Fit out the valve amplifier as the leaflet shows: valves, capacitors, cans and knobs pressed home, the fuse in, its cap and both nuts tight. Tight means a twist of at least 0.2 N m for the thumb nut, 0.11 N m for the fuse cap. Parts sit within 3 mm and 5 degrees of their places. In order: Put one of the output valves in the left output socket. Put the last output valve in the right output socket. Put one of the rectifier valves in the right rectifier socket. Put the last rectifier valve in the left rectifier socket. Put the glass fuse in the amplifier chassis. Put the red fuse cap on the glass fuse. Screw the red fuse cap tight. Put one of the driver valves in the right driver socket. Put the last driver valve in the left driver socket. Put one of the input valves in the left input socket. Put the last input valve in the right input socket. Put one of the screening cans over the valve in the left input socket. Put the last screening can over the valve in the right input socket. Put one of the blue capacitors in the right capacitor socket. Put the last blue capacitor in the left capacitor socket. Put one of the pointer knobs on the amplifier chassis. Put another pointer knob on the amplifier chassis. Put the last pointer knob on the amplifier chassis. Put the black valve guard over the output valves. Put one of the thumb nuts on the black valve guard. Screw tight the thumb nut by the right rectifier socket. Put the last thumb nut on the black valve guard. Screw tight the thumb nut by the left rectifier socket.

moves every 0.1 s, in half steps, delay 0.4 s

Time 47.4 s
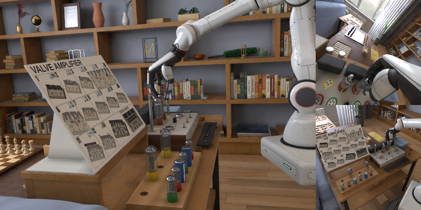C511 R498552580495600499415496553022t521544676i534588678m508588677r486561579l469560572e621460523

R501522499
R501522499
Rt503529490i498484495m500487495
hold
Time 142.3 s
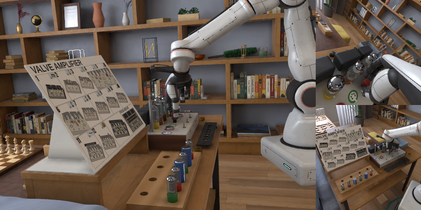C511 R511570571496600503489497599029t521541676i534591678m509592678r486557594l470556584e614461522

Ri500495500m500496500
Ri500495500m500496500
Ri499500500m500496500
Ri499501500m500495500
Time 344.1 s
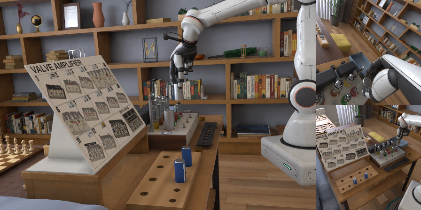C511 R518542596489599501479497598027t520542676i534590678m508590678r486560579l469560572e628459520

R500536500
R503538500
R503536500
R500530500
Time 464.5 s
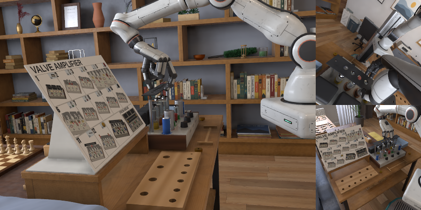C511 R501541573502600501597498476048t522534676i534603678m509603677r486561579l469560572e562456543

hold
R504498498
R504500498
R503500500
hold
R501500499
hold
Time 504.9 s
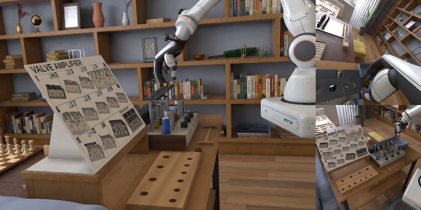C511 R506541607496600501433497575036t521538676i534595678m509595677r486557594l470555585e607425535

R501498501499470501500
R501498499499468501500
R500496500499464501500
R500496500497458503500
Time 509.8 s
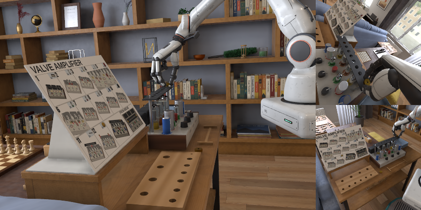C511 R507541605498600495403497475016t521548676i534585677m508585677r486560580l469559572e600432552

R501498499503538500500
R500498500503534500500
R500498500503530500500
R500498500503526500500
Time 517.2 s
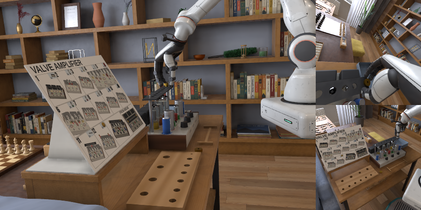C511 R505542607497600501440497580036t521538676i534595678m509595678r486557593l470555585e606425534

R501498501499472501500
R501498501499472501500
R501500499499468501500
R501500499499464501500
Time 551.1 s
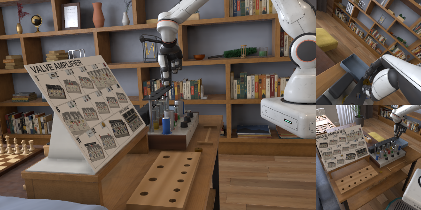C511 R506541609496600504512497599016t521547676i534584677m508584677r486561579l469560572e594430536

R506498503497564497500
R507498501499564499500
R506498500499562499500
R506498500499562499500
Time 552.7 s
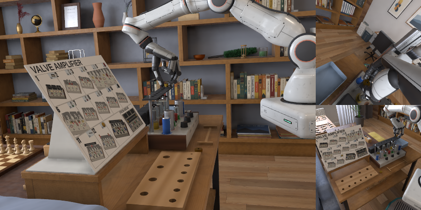C511 R510542610503600504600497500016t520547676i534583677m509584678r486561579l469560572e565459554

Rt500500499i500503500m500503500
Rt501497499i500506500m500506500r500499501l500499501
Rt502494500i500508501m500508500r500500505l501497504
Rr500498505l501496506
Rt501498500i500504500r500498509l500499506
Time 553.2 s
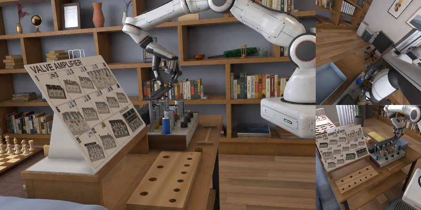C511 R510541610503600504600497500022t519542677i533585677m509586678r486561579l469560572e565459554

Ri500502500r500498507l500499504
Rr500501505
Rr500500503l501500502
Rr500500503l501500502
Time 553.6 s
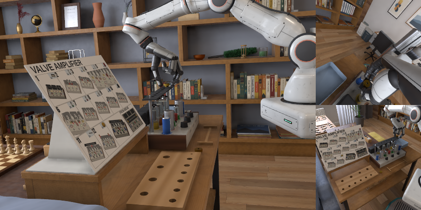C511 R510541610503600503600497500036t521537676i533593678m509594678r486559585l469556577e565459554

Rl501500502
R501498499500498500500r500499502l500500503
R501498499500484500500r500499501
R503498497500466500500l500500502
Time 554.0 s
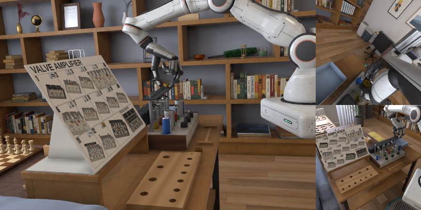C511 R510541610503600503600497501036t521538676i534595678m509595678r486558592l469556581e565459554

R503496497501444501500
R503496497501426501500t501501500m500499500r500500499
R501496496501418501500t501505500i500498500m500498500r500501497l501500498
R503496497501416501500t501508499i500497500m500497499r500500496l501501496
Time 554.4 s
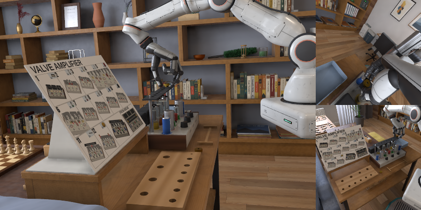C511 R510542610503600503599496510036t521538676i534595678m509595678r486557594l469556584e565458553

R503498497501416501500r500500496
R503498497503416500500t499502500i500498500m500498500r500500496l501501496
R504496496503418500500t498494501i500503500m500503501r500500503l500500502
R506496497501418501500t497492501r500500503
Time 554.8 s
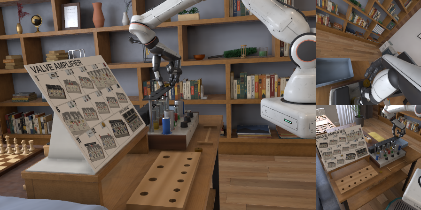C511 R509542611501600504584497554033t522539676i534594678m509594677r486557593l470556584e573446545

R504498498500416503500t498491501
R504498498500418503500r500500502l500499502
R504498498500424503500
R504500498500432503500
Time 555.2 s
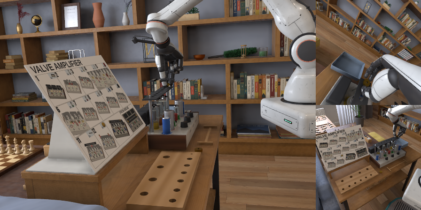C511 R507542610498600504526497596030t522542676i534593678m509593677r486557591l470557582e587433538

R506500500500440503500
R504498501500450503500t499500500i500499500
R503498500500456503500
R503498500500464503500t499501500
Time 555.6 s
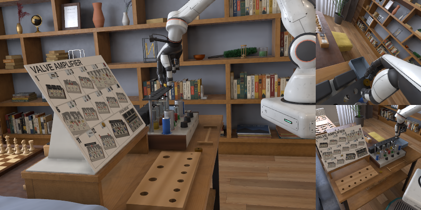C511 R506542608497600501466498594039t521535677i534595678m509595678r486557593l470556584e601427534

R503498503500468503500t500502500
R503496503499470501500t501503500
R501498501499472501500
R501498501499474501500
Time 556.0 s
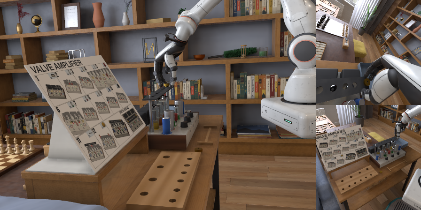C511 R506542607496600500434497575039t520535677i534596678m509595678r486557593l470556584e607425535

R501498501499474501500
R501498499499470501500
R503498500499466501500
R501498501499462501500
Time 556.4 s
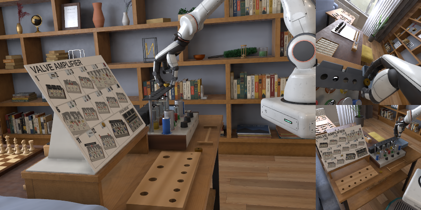C511 R506542607496600499419497558036t521538677i534595678m509595678r486557593l470556584e608425536

R500498500499458501500
R500498500499450501500
R500498500499440501500
R501498499497432500500
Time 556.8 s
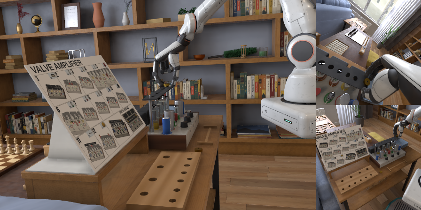C511 R506542606497600499407497536036t521538677i534595678m509595678r486557593l470556584e608425539

R501498501497424500500i500498500
R501498501496418499500
R501500501496416499500
R501500501496416499500i500501500
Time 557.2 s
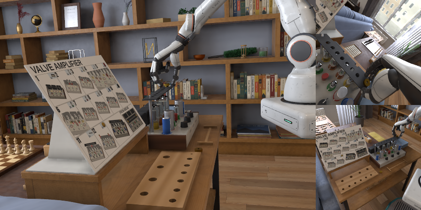C511 R507542605497600498400497502036t521538677i534596678m509595678r486557593l470556584e605428545

R501500501497416497500
R500500500497428497500
R501500499497444497500
R501498499497466497500
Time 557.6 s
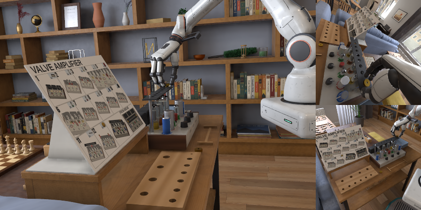C511 R508541605499600497422497437035t521538677i534594678m509595678r486557593l470556584e596436558

R501498499498486496500
hold
hold
hold
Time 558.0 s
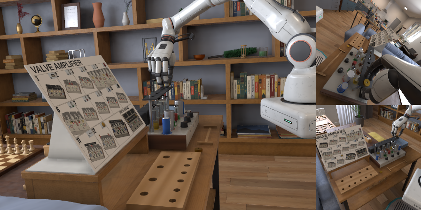C511 R509541605500600496462497408036t521538677i534595678m509595678r486557593l470556584e586448567

Rt500505500i500495500m500496500
hold
Rt500505500i500495500m500495500
Rt500505500i500495500m500495500
Rt500505500i500495500m500495500
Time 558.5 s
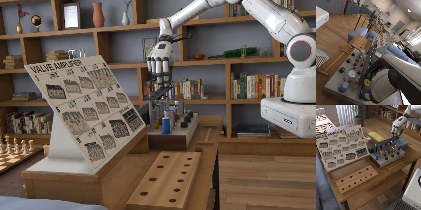C511 R509541605502600496464497407036t521538677i534595678m509595678r486557593l470556584e584451568

Rt500505500i500495500m500495500
R503498497t500499500i500494500m500499500
Rt501511497i499495498m500496498r500500499l500500499
Rt502523492i498491496m500491495r500500496l501500496
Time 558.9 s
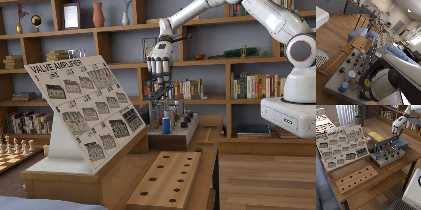C511 R509541605502600496464497407025t521543677i534590678m509590678r486557593l470556584e584451568

Rt503527491i498490496m500489495
Rt502521493i498491497m500492496r500500496l501501496
Rr500500496l501501496
Rt502521493m499491496r500500496
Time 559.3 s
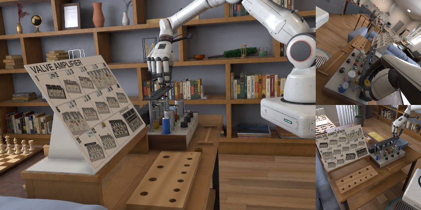C511 R509541605502600496464497407019t521545677i534585679m509586678r486557593l470556584e584451568

Ri498490497r499501496l500501497
Rt502524492i498489496m499489496r499501496l500501497
R503496497500506500500t503528490i498487495m500487495r500501496l500501497
R501496499500520500500m500488495r500501497l500501497
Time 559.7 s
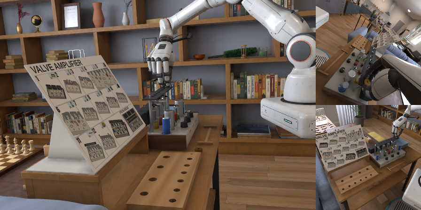C511 R510542605502600496464497407017t522547676i534585678m509586677r486557588l470557579e584451568

R501496499500536500500r500502498
R503496497501550501500r499502498l500501498
R503496497500560503500
R503496497500562503500t503528490r499502499
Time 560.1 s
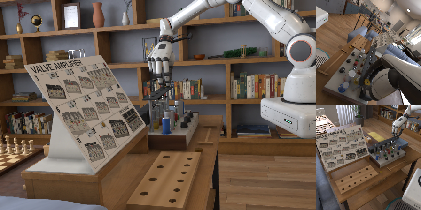C511 R510542605502600496462497407016t521547676i534585677m508585677r486558583l470558575e584450568

R501498499501564501500
R503498497503564503500
R503496497503562503500
R501498499501562501500
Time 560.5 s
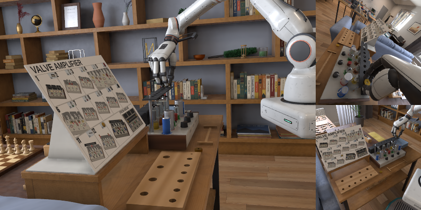C511 R509542605501600495432497426016t521548676i534584677m509585677r486560580l469559572e591442563

R501498499501562501500t509528490i497488496m499486494r500501499
R501496499504560501500t513528490
R503498497503556500500
R503498494501550501500t518527491i497485495m500490495
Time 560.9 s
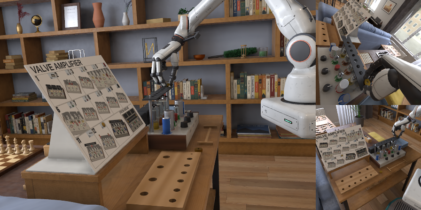C511 R507542605499600495406497466016t516548676i534584677m509586677r485561580l469559572e599433554

R503498494501544501500
R501500493503538500500
R501500493501532499500
R501500493501528499500
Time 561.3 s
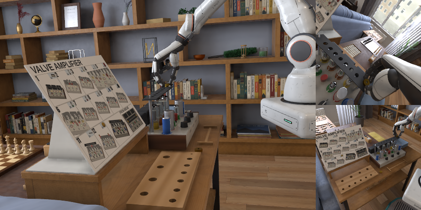C511 R506542606497600496401497511013t514550675i534586678m508583676r486561579l469559572e605428545

R498500493501524499500t512527490i496482493m500492496
R498500493501522499500
R498500493501522499500
R498500493501520499500
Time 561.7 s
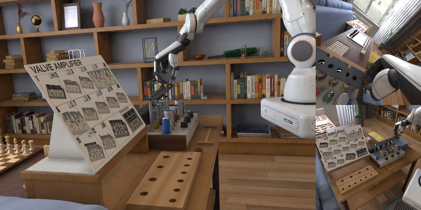C511 R506542607495600497408497540014t518549676i534587678m509582676r486561579l469559572e607426539

R500498494501520499500t513527490m499493497
R498500493501520499500
R497500494501520499500
R497500494501520499500
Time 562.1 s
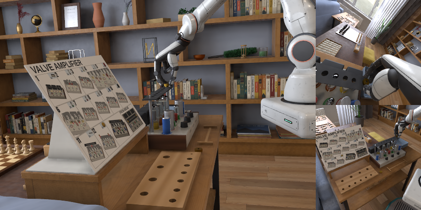C511 R506542607495600498416497554014t518549676i534587678m509582676r486561579l469559572e608425537

R497500494500522500500
R497500494500526500500
R496500496501530499500
R496500496501536499500i497480493m500495498
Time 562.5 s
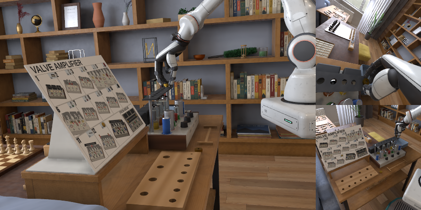C511 R506542608495600499427497568014t520549676i534588678m508581676r486561579l469559572e608425535

R496500496501544499500
R494500497501552499500
R494500497501558499500
R494500497500562497500
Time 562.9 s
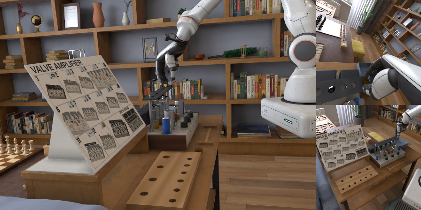C511 R506542608494600500442497581014t521549676i534588678m508581676r486561579l469559572e607425534

R494498500500564497500
R494498500500562497500
R494498500501562496500
R494498503500564497500
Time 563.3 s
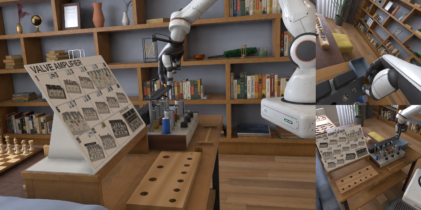C511 R507542609494600502477497597014t522549676i534588678m508581676r486561579l469559572e602426534

R496498504501562499500
R497498506501562499500t508528490i496480493m500497499
R497498506499562499500
R499498507499562499500
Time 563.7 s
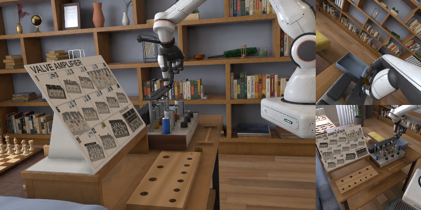C511 R508542609497600504526497597014t522549676i534588678m508580676r486561579l469559572e591431536

R500498506499562499500
R502498507499562499500
R502498507500564500500
R503498506500562500500
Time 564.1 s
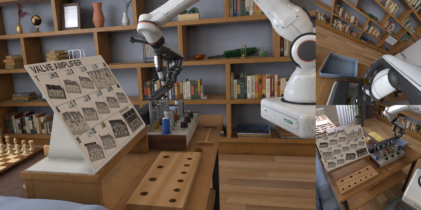C511 R508542609499600505568497574014t522549676i534588678m508581676r486561579l469559572e579439541

R505498507499554499500
R505498507499544499500
R506498505500528500500
R506498505
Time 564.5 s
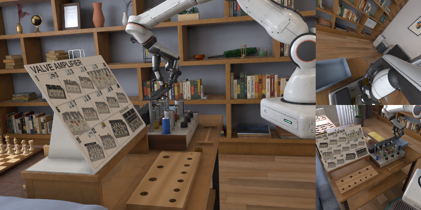C511 R509542609501600505594497534014t522548676i534587678m508581676r486561579l469559572e569450548

hold
hold
Rt505515496i498490497m500498500
Rt499500500i500500501m500500501
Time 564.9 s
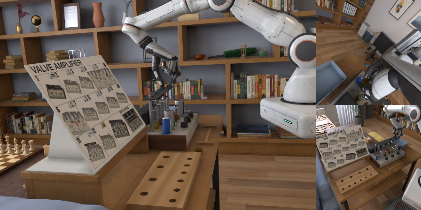C511 R510542609503600504600497501014t520548676i534587678m508581676r486561579l469559572e565459553

Rt500499500i500501500m500501500
Rt501499500i500502500m500502500
Rt502500499i500503499m500503499
Rt502499500i500503500m500503500
Rt503493500i500507500m500511501r500498505l501498505
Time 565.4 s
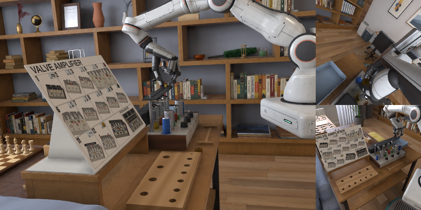C511 R510541609503600503600497501016t519547677i534587678m508581677r486561579l469559572e565459554

Rt503492500i500505500m501513501l500498504
Rt502494500m501509501r500497509l501498508
Rt500499500m501502501r500499506l500499505
Rr500500505l500499503
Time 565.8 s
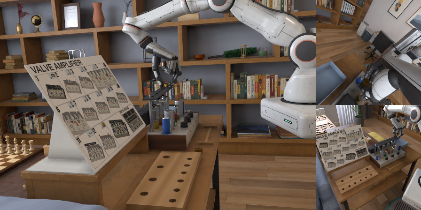C511 R510542609503600503600497501022t519544676i534590678m508584676r486561579l469559572e565459554

Rr500500503l500500502
Rt500501500r500500503l501500502
Rl501500502
Rr500499502l501500502
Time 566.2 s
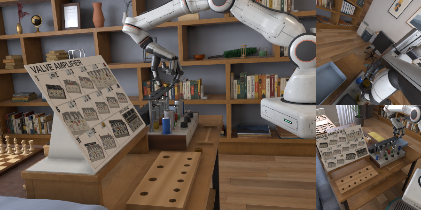C511 R510542610503600504600497501038t522536677i534595678m509596678r486558589l469556580e565459554

R503498500500492500500l500500502
R503498500500474500500r500499501l500499502
R503498497500452500500
R503498497500434500500
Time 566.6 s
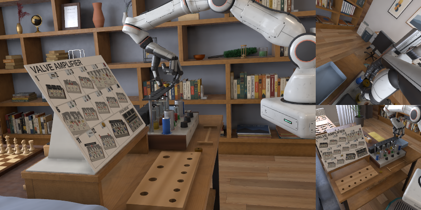C511 R510542609503600504600497501036t521538677i534595678m509595678r486558592l470556583e565459554

R503498497501422501500m500501500
R503498497501418501500
R503498497503418500500
R503498497503420500500t499499500
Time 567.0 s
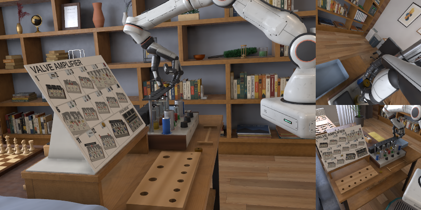C511 R510542610502600504596497527036t522538677i534595678m509594678r486557594l469555585e567454551

R504498496500418500500
R506498497501418501500t498499500
R504498498501428501500
R504498498501444501500
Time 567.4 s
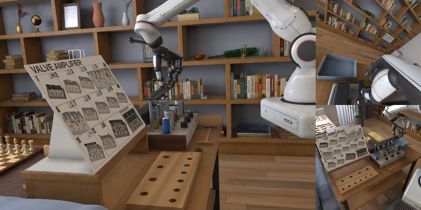C511 R508542610499600504562497578035t522538676i534595678m509595678r486557594l470555585e578440542

R503498500501466501500
R503498497501486501500
R501500499t501500500
hold
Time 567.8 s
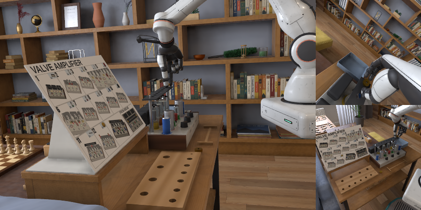C511 R507542610498600503515497599036t521538676i534595678m509595678r486557594l470555585e592431536

hold
Rt501504500i500496500m500495500
hold
Rt501504500i500495500m500495500
Rt500504500i500495500m500495500
Rt500504500i500495500m500495500
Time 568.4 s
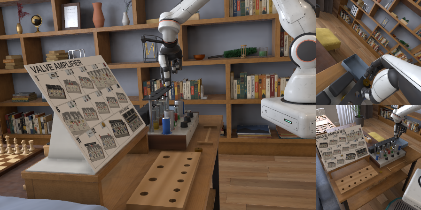C511 R506542609497600503499497600036t521538676i534595678m509595678r486557594l470555585e596429535

Rt500504500i500495500m500495500
Rt500504500i500500499m500495500
Rt500504500i500501500m500500499
Rt500505498i499496499m500497498
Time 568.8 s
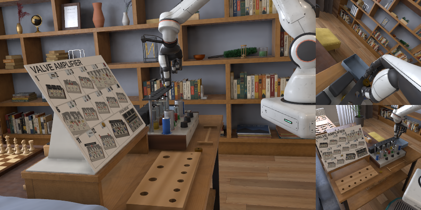C511 R506542609497600503500497600026t521542676i534589678m509589678r486557594l470555585e596429535

Rt501516495i499490498m500492496r500501497l501501497
Rt503525491i498485495m499486494r500500496l501501496
Rt503528490i497485495m499486494r500500496
Rr500500496l501501496
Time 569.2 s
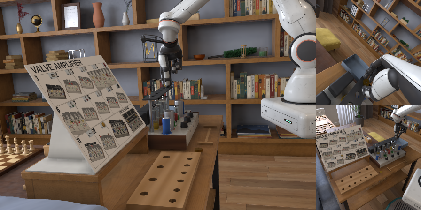C511 R506541609497600503500497600021t521545677i534588678m509585678r486557594l470555585e596429535

Rr500500496
R503498500500502500500r500501496l501501497
R503498500500508500500r500501496l500501497
R503498500500518500500
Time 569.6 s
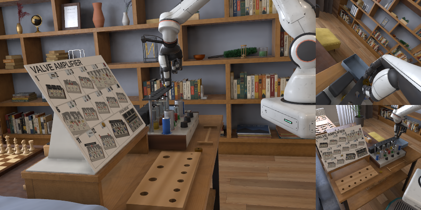C511 R506542609497600503500497600016t521547676i534585678m508583677r486557590l470556582e596429535

R503498500500528500500r500501496l500501497
R501498499500534500500
R501498499500538500500t506527491m500488495r499501497l500501497
R503498500499540499500
